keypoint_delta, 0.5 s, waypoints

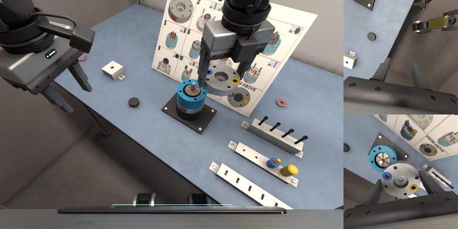R 115 256 268, 0 100 0, 97 0 23, 86. L -199 246 204, 0 100 0, -36 0 -93, 50. Base. Head 0 57. Camera 441, 0 84 54, 100 0 0

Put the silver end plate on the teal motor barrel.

R447514529506501517491501484 L500500500500500500500500500 B500500500 E500500
